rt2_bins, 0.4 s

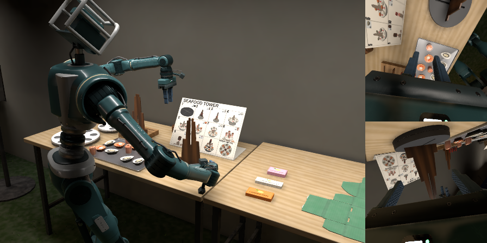R 472 -201 865, 30 94 -19, -95 30 0, 110. L 503 159 1075, 4 -6 -100, -84 -54 0, 33. Base. Camera -264 -1389 1543, 46 83 -32, 88 -48 0

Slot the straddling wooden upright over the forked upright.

0 128 128 128 128 128 128 0 120 198 127 123 125 125 179 128 128 128
